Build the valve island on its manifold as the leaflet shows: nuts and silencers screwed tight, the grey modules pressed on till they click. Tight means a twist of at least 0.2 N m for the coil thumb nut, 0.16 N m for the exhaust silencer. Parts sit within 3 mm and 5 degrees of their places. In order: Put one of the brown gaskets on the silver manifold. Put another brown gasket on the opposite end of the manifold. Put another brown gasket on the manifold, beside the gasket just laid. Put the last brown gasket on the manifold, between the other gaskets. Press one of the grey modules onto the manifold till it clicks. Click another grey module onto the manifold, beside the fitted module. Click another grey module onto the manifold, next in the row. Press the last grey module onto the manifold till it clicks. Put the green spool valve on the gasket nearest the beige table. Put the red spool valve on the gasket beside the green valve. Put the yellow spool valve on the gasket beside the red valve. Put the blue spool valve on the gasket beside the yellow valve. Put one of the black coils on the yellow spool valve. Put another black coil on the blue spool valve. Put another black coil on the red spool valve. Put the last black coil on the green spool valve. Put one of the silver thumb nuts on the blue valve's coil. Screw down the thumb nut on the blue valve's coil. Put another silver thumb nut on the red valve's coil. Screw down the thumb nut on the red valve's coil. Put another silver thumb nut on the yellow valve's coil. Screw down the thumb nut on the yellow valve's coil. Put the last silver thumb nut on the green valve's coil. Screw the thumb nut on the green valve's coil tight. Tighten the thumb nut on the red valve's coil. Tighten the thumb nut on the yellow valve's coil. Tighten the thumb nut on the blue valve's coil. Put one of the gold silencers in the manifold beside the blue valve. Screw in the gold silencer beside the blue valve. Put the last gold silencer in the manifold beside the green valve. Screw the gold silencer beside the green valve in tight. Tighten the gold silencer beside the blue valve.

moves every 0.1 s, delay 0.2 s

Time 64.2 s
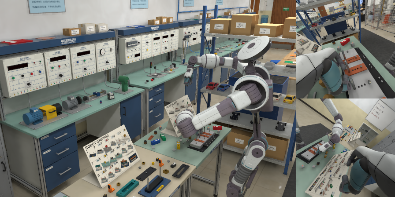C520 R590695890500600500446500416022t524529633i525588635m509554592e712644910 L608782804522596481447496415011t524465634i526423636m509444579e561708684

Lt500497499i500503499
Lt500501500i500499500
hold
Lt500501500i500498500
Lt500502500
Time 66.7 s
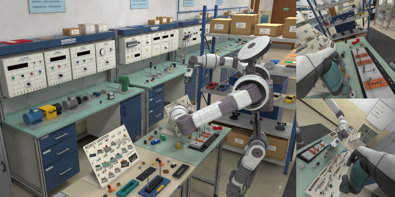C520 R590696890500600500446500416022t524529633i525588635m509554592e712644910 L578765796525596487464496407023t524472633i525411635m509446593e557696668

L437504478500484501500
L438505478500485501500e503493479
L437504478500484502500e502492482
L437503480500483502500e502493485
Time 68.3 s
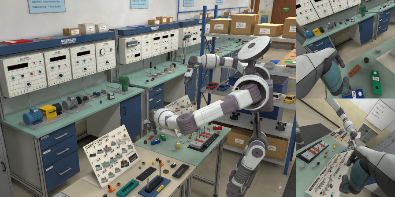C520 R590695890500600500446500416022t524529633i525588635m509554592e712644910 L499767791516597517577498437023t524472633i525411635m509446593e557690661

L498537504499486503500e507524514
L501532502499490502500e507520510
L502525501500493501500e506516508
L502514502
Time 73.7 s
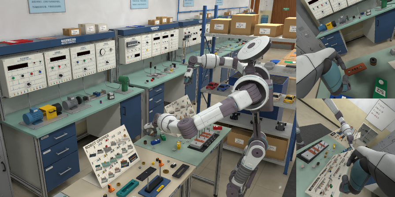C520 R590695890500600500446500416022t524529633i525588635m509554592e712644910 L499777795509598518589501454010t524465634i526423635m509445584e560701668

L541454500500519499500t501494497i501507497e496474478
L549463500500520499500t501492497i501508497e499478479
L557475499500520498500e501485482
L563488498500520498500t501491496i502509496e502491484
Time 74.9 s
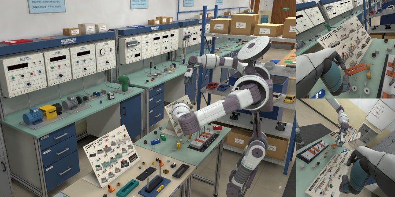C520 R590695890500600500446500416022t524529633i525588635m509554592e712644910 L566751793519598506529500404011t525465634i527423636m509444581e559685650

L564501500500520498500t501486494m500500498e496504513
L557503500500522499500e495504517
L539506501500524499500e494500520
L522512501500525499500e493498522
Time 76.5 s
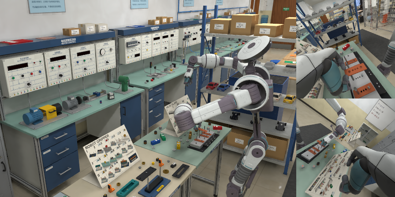C520 R590695890500600500446500416022t524529633i525588635m509554592e712644910 L601761792518598489445501417011t524465634i526423636m509444578e554688669

hold
hold
hold
L500501501498500499500
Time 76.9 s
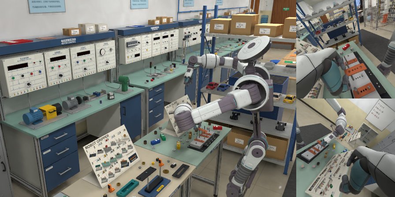C520 R590695890500600500446500416022t524529633i525588635m509554592e712644910 L601761792518598489445501417011t524465634i526423636m509444578e554688669

L500504502495501497500
L499506503492501495500
L499506503493500496500
L499504502
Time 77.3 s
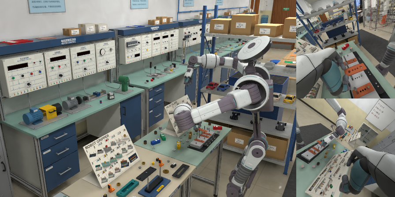C520 R590695890500600500446500416022t524529633i525588635m509554592e712644910 L601762793522596483444498417011t524465634i526423636m509444578e554689673

L501503500
L501502499
L500502499
L500503500
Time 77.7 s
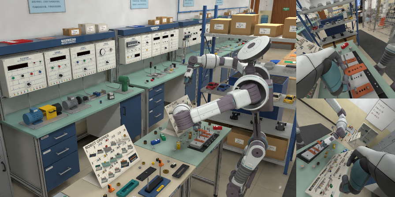C520 R590695890500600500446500416022t524529633i525588635m509554592e712644910 L601763793523595480444496417011t524465634i526423636m509444578e554690675

hold
L500503500
L500503500
L500505500
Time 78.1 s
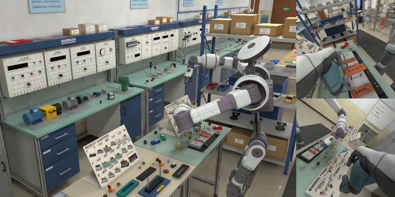C520 R590696890500600500446500416022t524529633i525588635m509554592e712644910 L601764793523595480444496417011t524465634i526423636m509444578e554690675

L500506500
L500507500
L500506500
L500506500e500500502
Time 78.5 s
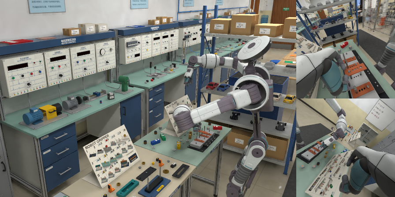C520 R590695890500600500446500416022t524529633i525588635m509554592e712644910 L601766793523595480444496417011t524465634i526423636m509444578e554691675

L500505500
L500505500
L500506500
L500506500
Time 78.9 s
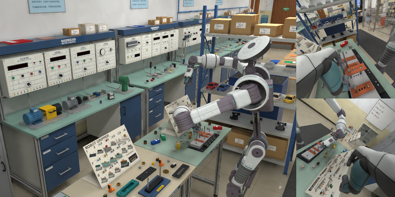C520 R590695890500600500446500416022t524529633i525588635m509554592e712644910 L601769793523595480444496417011t524465634i526423636m509444578e554692676

L500506500
L500506500
L500506500
L500506500
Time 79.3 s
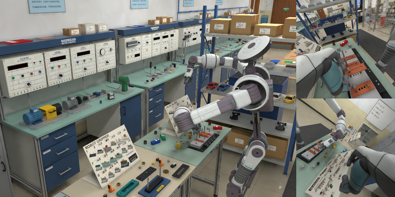C520 R590695890500600500446500416022t524529633i525588635m509554592e712644910 L601771793523595480444496417011t524465634i526423636m509444578e555693676

L500506500
L500506499
L500506499
L500506500
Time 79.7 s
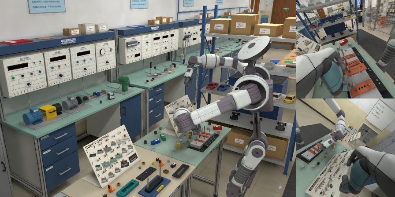C520 R590695890500600500446500416022t524529633i525588635m509554592e712644910 L601774793523595480444496417011t524465634i526423636m509444578e556695676

L500506500
L500506500
L500505500
L500504500
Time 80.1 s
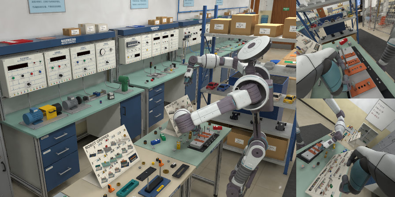C520 R590695890500600500446500416022t524529633i525588635m509554592e712644910 L601776793523595480444496417011t525465634i526423636m509444578e556696676

L500504500
L500504500
L500504500
L500503500
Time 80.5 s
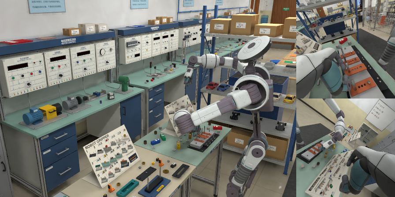C520 R590695890500600500446500416022t524529633i525588635m509554592e712644910 L601778793523595480444496417011t525465634i526423636m509444578e557697676

L501504500
L501505500
L500505500e499500502
L500504500
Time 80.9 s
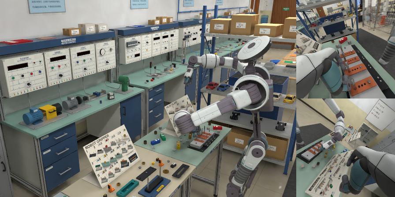C520 R590695890500600500446500416022t524529633i525588635m509554592e712644910 L601780793523595480444496417011t524465634i526423636m509444578e557698676

L500504500
L500503500
Li501507496
L500503499t501492497i502508496
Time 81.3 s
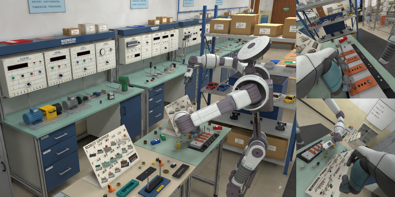C520 R590695890500600500446500416022t524529633i525588635m509554592e712644910 L601781793523595480444496417011t524465634i526423636m509444578e557698677

L500504500t501490496i502510495
L500500500500500500500t501489495i502511494
Lt501488495
hold
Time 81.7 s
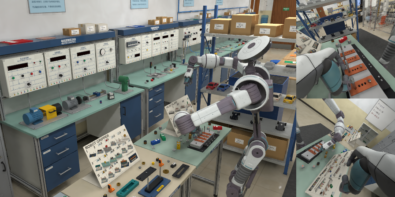C520 R590696890500600500446500416022t524529633i525588635m509554592e712644910 L601782793523595481444497417011t525465634i527424636m509444578e557698677

hold
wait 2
Lt501490496i502510496
Lt500496498i501504498
Lt500501500i500499500
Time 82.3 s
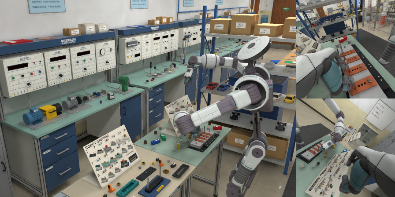C520 R590695890500600500446500416022t524529633i525588635m509554592e712644910 L601781793523595480444497417011t524465634i526423636m509444578e557698677

hold
hold
Lt500502500i499498500
Lt500503500i499497500
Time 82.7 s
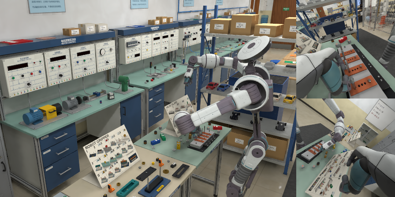C520 R590695890500600500446500416022t524529633i525588635m509554592e712644910 L601782793523595480444496417012t524466634i526423636m509444578e557698677

Lt500506500i499491500m500501503
Lt500505500i499490500m500501507
Lt500502499m500500507
Lm500500507
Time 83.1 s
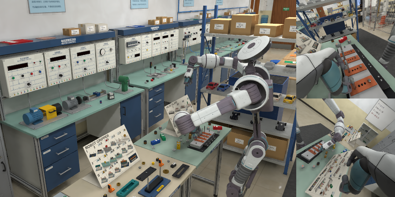C520 R590695890500600500446500416022t524529633i525588635m509554592e712644910 L601781793523595480444496417021t524472634i526416635m509445581e557698677

Li500497500m500500507
Lt500499500m500501506
L500499500i499497500m500501504
L500496500
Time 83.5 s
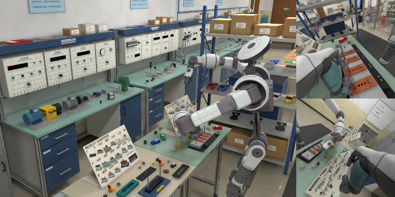C520 R590695890500600500446500416022t524529633i525588635m509554592e712644910 L601781793523595481444497417022t524472633i525413635m509445590e557698676

L500493500m500500501
L500489500i500501500
L496484503500501501500i500502500
L490479508
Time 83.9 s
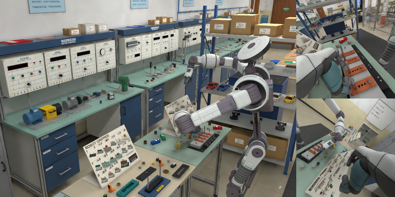C520 R590695890500600500446500416022t524529633i525588635m509554592e712644910 L601779793523595480444496417022t524471633i525411635m509446592e557698676

L479480516502502503500
L470485522504503505500e494489515
L467493524504503505500e495492518
L469500522504503505500e497496517
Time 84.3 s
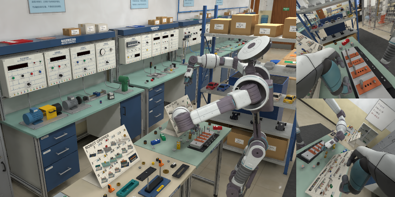C520 R590695890500600500446500416022t524529633i525588635m509554592e712644910 L595772797519596482443496418021t524471633i525413635m509445593e555694678

L477504517503502504500
L482503512503501503500
L489502507502501502500
hold
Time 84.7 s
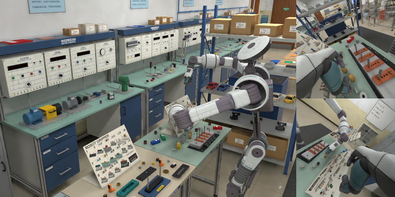C520 R590696890500600500446500416022t524529633i525588635m509554592e712644910 L583771806513598486440497420021t524471633i525413635m509445593e554692685

L500501500500500501500
hold
hold
Lt500502503i499497505
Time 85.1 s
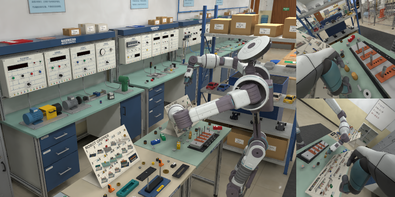C520 R590695890500600500446500416022t524529633i525588635m509554592e712644910 L581772807512598487439497421021t524471633i525413635m509445593e554693686

Lt500511513i497486515
Lt500526519i497471518
Lt498535514i498467511
Lt499529505i500475502
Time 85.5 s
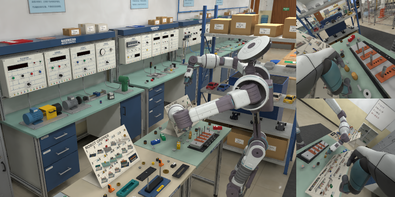C520 R590695890500600500446500416022t524529633i525588635m509554592e712644910 L581772807512598487439497421034t524478642i523402647m509445593e554693686

Lt498516500
hold
Lt499503499
hold
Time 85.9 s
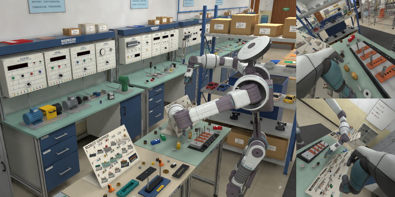C520 R590695890500600500446500416022t524529633i525588635m509554592e712644910 L581772807512598487439497420083t522512652i522371653m509445593e554693686

hold
Lt500501500
hold
hold
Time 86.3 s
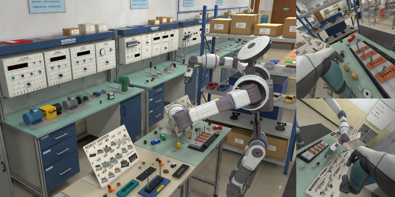C520 R590695890500600500446500416022t524529633i525588635m509554592e712644910 L581772807512598487439497420085t522514652i522370653m509445593e554693686

hold
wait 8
L498486502t500493502i500509502
L495471504501501501500t500489502i500513502
L491455506502501502500t500487501i500514501e492476499
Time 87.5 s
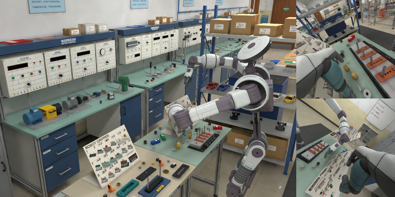C520 R590695890500600500446500416022t524529633i525588635m509554592e712644910 L581772807512598487439497420086t522514652i522370653m509445593e554693686

L490446507502501502500t500489500i500511500e490471500
L486439510503502503500t499491499i499510500e490469503
L483439513503502503500t499491500i499510500e491470507
L474442519503502504500t500490500i500511500e493472513
